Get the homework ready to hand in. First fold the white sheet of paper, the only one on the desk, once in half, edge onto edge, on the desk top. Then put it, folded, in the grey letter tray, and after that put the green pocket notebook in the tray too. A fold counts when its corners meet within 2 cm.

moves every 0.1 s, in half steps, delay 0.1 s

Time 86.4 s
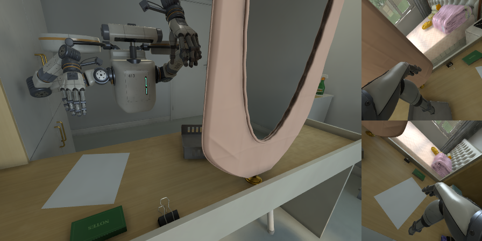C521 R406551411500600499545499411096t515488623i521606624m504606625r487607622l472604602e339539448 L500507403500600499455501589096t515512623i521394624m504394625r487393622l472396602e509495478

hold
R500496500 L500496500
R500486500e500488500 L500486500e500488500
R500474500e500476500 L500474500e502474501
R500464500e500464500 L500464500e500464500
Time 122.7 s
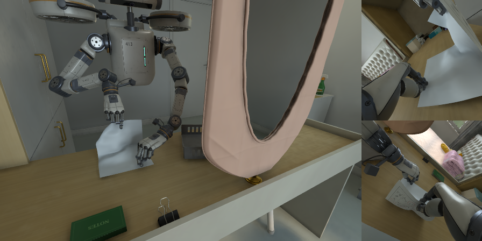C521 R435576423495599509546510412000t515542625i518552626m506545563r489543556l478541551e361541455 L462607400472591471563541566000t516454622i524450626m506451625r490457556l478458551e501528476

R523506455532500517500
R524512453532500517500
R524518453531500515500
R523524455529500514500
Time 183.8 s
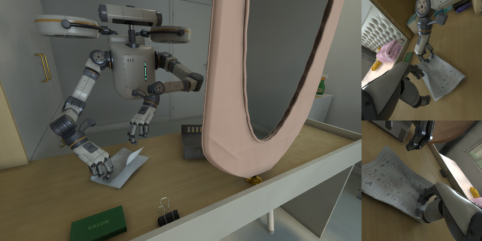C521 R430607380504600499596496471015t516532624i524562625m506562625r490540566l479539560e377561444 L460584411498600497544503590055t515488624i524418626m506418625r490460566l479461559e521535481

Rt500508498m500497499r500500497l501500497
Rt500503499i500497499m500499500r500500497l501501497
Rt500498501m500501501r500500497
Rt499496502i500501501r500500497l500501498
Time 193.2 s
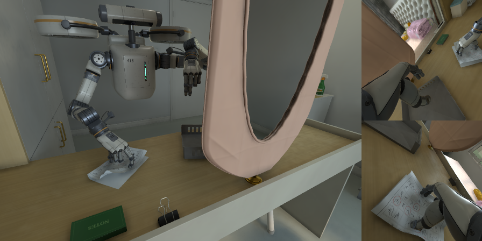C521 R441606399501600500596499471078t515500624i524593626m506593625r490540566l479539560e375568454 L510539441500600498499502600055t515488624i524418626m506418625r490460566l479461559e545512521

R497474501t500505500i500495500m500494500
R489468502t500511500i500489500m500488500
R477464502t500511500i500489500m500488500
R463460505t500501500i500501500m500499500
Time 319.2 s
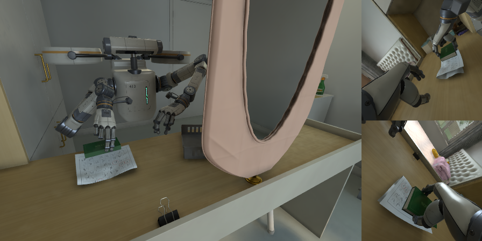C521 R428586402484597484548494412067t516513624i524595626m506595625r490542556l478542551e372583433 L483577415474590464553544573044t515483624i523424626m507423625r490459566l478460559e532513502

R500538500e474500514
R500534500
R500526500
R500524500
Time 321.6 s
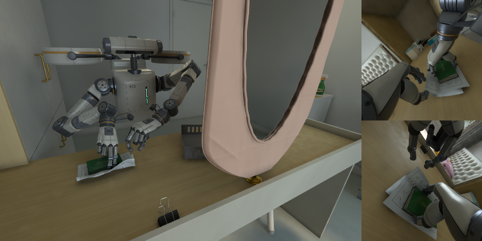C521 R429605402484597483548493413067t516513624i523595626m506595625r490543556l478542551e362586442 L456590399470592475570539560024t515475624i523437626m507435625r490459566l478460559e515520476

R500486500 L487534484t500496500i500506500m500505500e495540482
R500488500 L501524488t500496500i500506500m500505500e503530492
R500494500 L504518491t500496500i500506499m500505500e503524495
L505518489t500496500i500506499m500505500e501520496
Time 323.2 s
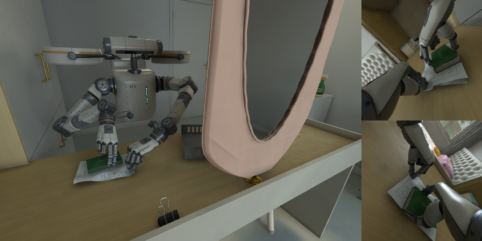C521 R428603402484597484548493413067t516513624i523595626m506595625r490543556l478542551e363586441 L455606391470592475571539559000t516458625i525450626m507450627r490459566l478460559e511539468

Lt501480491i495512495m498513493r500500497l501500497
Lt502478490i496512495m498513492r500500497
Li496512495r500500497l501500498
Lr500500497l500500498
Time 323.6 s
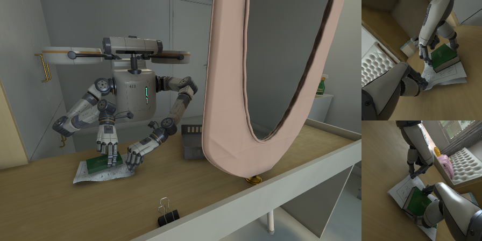C521 R428603402484597484548494412067t516513624i523595626m506595625r490543556l478542551e363586441 L455607391470592475571539559000t516455624i525452625m506453626r490459563l479460556e511540468

L499506502m498510494l500500498
Lr500500497l500500498
Ll500499498
Lr500499497l500499498
R500502500500502500500 Ll500499498
R500508500500506500500
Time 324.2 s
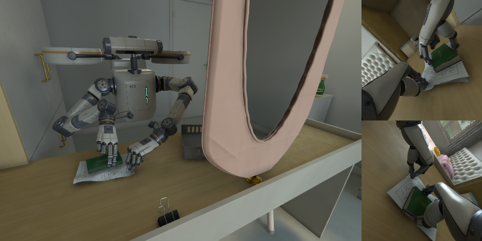C521 R428603402484597484548493413067t516513624i523595626m506595625r490543556l478542551e363586441 L455607391470592475571539559000t516455624i525452625m507454625r490460559l479460553e511540468

R499512497500508500500 Lr500499499l500499499
R499512497500510500500
R498510499 Lr499499499
Lr499499499
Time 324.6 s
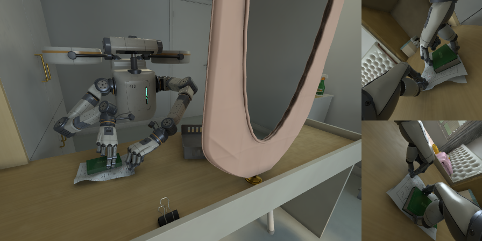C521 R428605402483597484543493410067t516513624i523595626m506595625r490543556l478542551e364587441 L455607391470592475571539559000t516455624i525452625m507454625r490458557l478458551e511540468

R500504500502502501500
hold
hold
hold
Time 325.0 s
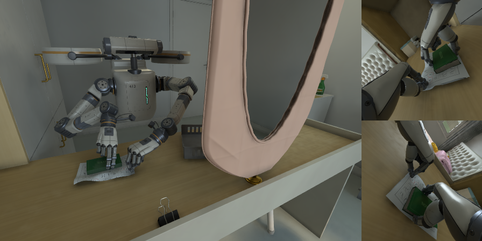C521 R428605402483597485541493409067t515513624i523595626m506595625r490543556l478542551e365587441 L455607391470592475571539559000t516455624i525452625m507454625r490457556l478458551e511540468

hold
Rt501517498i500492501m500490500
Rt500505500i500498500m500497500
Rt500499500i500501500m500501500
Rt500497500i500504500m500504500
Rt500494500i500502501m500505500r500500501
Rt500477499i500508499m500510500r500499502l500498504
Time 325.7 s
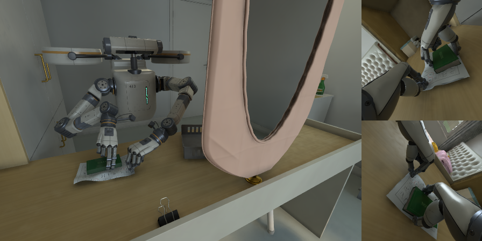C521 R428606402482597485541494409073t515510624i524598626m506598625r490543556l478542551e365587441 L455607391470592475571539559000t516455624i525452625m507454625r490457556l478458551e511540468

Rt500481500m500508500r500498506l500499503
Rt500488499m500503500r500499504l501498506
Rt500498500i500498501m500496500r500497504l501499504
Rr500498503l501499504
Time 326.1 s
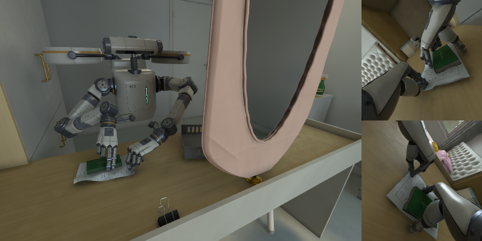C521 R428606402482597485541494409096t515491624i524605625m506606625r490541561l479539556e365587441 L455607391470592475571539559000t516455624i525452625m507454625r490457556l478458551e511540468

Rr500499503l500500502
Rr500500502
Rr500500502l500500501
R500498500r500501502 L499504502
R500492500 L499498502
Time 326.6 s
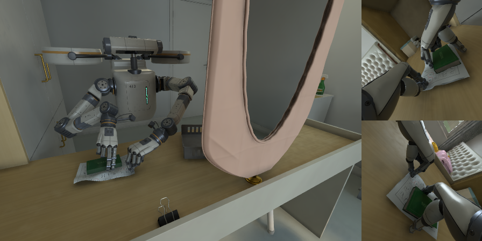C521 R428606402482597485541494409096t515491624i524602626m506602626r490539565l479539559e365587441 L455607391470592475571539559000t516455624i525452625m507454625r490457556l478458551e511540468

R500482500 L501490503
R500472500 L502478504
R500464500 L511470509500498500500
R500462500 L533460534499492502500
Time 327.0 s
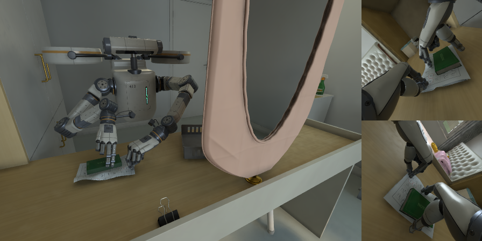C521 R428602402482597485541494409096t515491624i524602626m506602626r490540566l479539560e366586439 L455604391470592476571539559000t516455624i525452625m507454625r490457556l478458551e511538469

R500466500 L554452560497488505500
R500480500 L561448571496488507500
L553454564497490505500t499502500i499498500m499496500r500501502l501501502
L530474539r500502505l501502504
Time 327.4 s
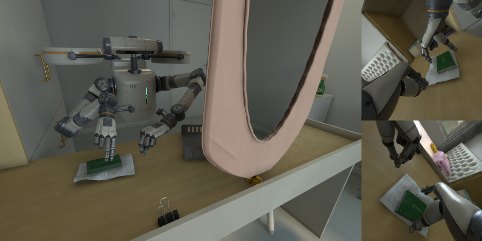C521 R428595402483597485541494409096t515491624i524602626m506602626r490540566l479539560e368585436 L467593404469590470564543564000t516455624i525452625m507454625r490457556l478458551e525530481

L508494513t499501500r500502507l501502506
L500502500t499495499i499501499m500500499
Lt500497500i499500500m500499500r500500502l500500502
Lt499498499i500499500
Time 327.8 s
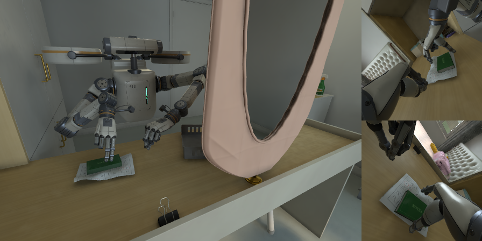C521 R428595402482597485541494409096t515491624i524602626m506602626r490540566l479539560e368585436 L469591407469590470563543564000t515457624i524451625m506451625r490460563l479461557e530528487

Lt499499499r500500501
Ll500500501
hold
Lm499499500l501500500
Lr500500499
Lt499498499
L500500500l500500499
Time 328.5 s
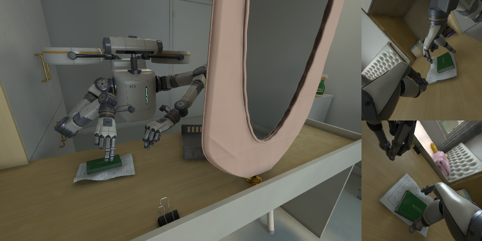C521 R428595402482597485541494409096t515491624i524602626m506602626r490540566l479539560e369585436 L469591407469590470563543564000t515457624i524451625m505450625r490460564l479460558e529528487

Lr500500499l500500499
Li501499500r500499498l500500498
R500506500 Lt499498499
R500518500
R500528500 Lr500500499
R500534500
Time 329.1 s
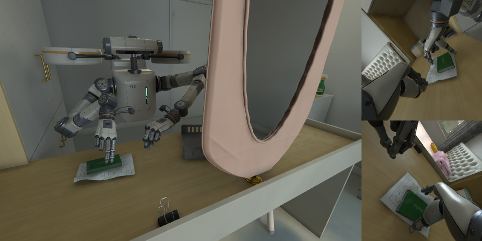C521 R428598402482597485541494409096t515491624i524602626m506602626r490540566l479539560e368585437 L469591407469590470563543564000t515457623i524451625m505450625r490459561l479460555e529528487

R500534500 Li501498500
R500530500
R500520500
Ll500499500
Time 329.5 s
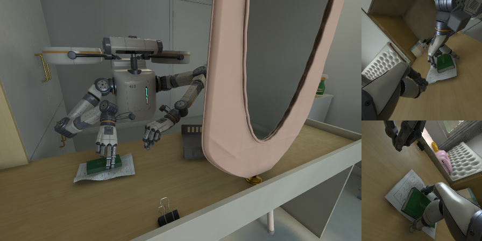C521 R428605402482597485541494409096t515491624i524602626m506602626r490540566l479539560e365587440 L469591407469590470563543564000t515457623i525451625m505450625r490459561l479460555e529528487

R500502500
Rt500505500i500497500m500496500 Lt499499499
Rt500512500i500489500m500489500
Rt500512500i500489500m500489500
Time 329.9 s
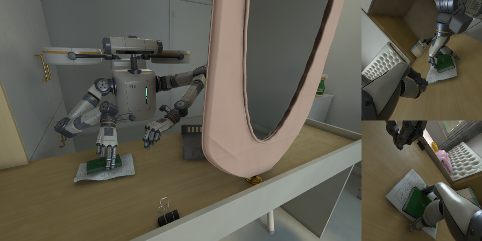C521 R428605402482597485541494409093t515493624i524601626m506601626r490540566l479539560e365587441 L469591407469590470563543564000t515457623i525451625m505450625r490459561l478460555e529528487

Rt500511500i500490500m500488500 Li501497500
Rt500511500i500490500m500488500
Rt500502500i500502500m501500500
Rt500510500i499500500m500498499r500500499l500500499
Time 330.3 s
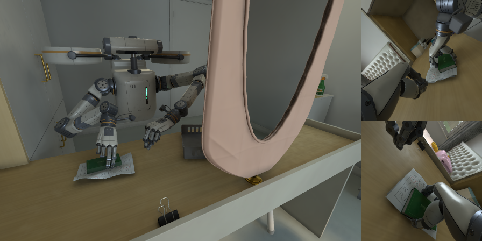C521 R428605402482597485541494409069t515504624i524588626m506588626r490540566l479539560e365587441 L469591407469590470563543564000t514458623i525451625m505450625r490459561l478460555e529528487

Rt500519500i499496500m500494499r500500497l501500497
Rt501524498i499490500m500489498
Rt501521498i500489500m500488498r500500497l501501497
Rt501521498i500488500m500487498r500500497l501500497
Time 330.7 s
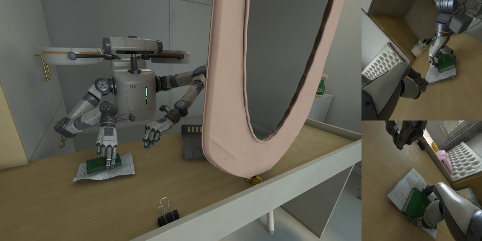C521 R428605402482597485541494409067t515508624i523590626m506591625r490540563l479539557e365587441 L469591407469590470563543564000t514458623i525451625m505450625r490459561l478460555e529528487

Rr500500497l500500498
Rr500500497l500500498
hold
R500496500r500501497l500501498
R500492500
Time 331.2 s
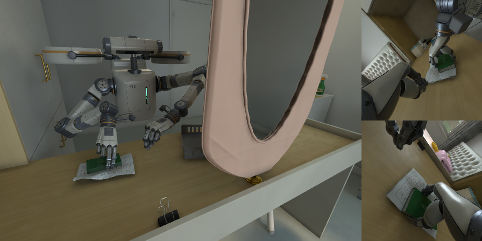C521 R428605402482597485541494409067t515508624i524589626m506590625r491540559l479540554e365587441 L469591407469590470563543564000t514458623i525451625m505450625r490459561l478460555e529528487

R500488500
R500486500r499501499l500501499
R500484500
R500482500
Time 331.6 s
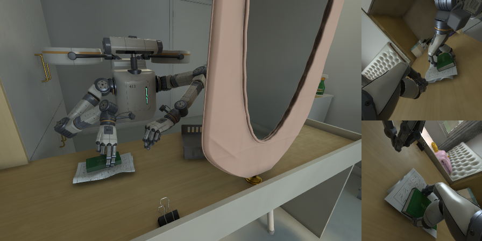C521 R428603402482597485541494409067t515508624i524589626m506590625r490541557l479541552e366587440 L469591407469590470563543564000t514458623i525451625m505450625r490459561l478460555e529528487

R500480500t501523498r500501499l500501499
R500476500
R500470500
R500466500
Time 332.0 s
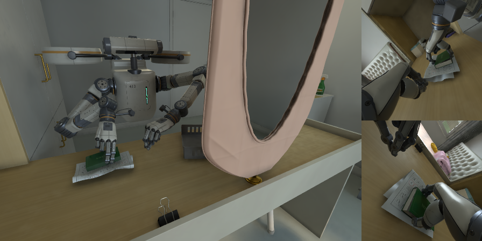C521 R428599402483597485541494409067t515508625i524589626m506589625r490542556l478542551e367586438 L469591407469590470563543564000t514458623i525451625m505450625r490459561l478460555e529528487

R500458500e508474474
R500450500e505460467
R500444500e508456467
R501442498e508450467
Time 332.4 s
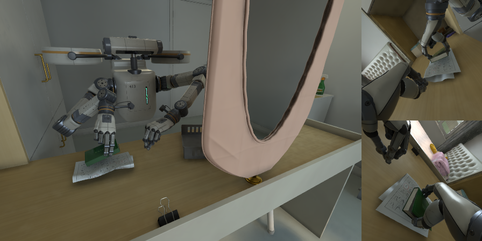C521 R428590402483597485541494409067t515508625i524589626m506589625r490542556l478542551e369580433 L469591407469590470563543564000t514457623i525451625m505450625r490459561l478460555e529528487

R499460497e503462478
hold
hold
hold
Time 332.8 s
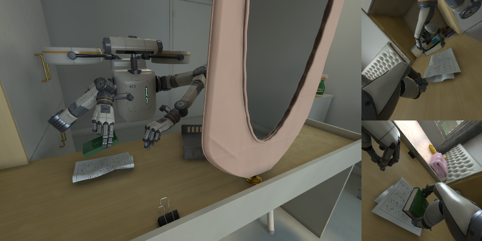C521 R428581402483597485541494409067t515508625i524589626m506589625r490542556l478542551e370573428 L469591407469590470563543564000t514457623i525451625m505450625r490459561l478460555e529528487

R507500486499500502500e499490494
R515500469498500503500e503478488
R522502452498500503500e506470484
R527502441497500505500e517476482
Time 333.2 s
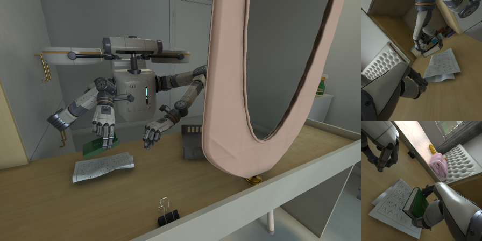C521 R429582399482597485541494409067t515508625i524589626m506589625r490542556l478542551e370571427 L469591407469590470563543564000t514457623i525451625m505450625r490459561l478460555e529528487

R529502435497500505500e530486484
R530502436497500505500
R530504436497500505500
R530508436
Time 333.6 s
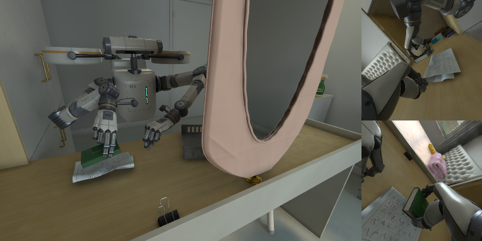C521 R436582385477596484541494409067t515508625i524589626m506589625r490542556l478542551e376567423 L469591407469590470563543564000t514457623i525451625m505450625r490459561l478460555e529528487

R529512435497498501500
R528516437497498501500 Li500498500
R528520439497500501500
R528522439
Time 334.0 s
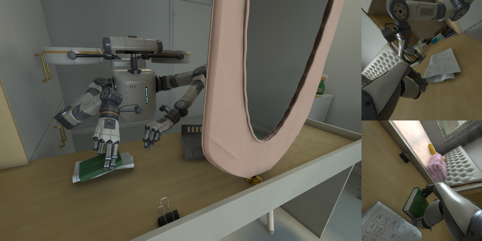C521 R442585370476596483542494409067t515508625i524589626m506589625r490542556l478542551e384567421 L469591407469590470563543564000t514457623i525451625m505450625r490459561l478460555e529528487

R524526446498500499500
R520530456501498496500
R510530473502498494500
R504530491501500491500 Li501497500
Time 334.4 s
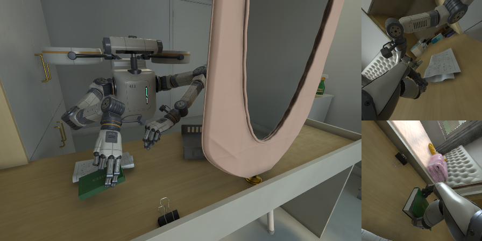C521 R447591359476596483542495409067t515508625i524589626m506589625r490542556l478542551e392566420 L469591407469590470563543564000t514458623i524451625m505450625r490459561l478460555e529528487

R501532498501500491500
R500530500503500492500
R500526500
R500522500
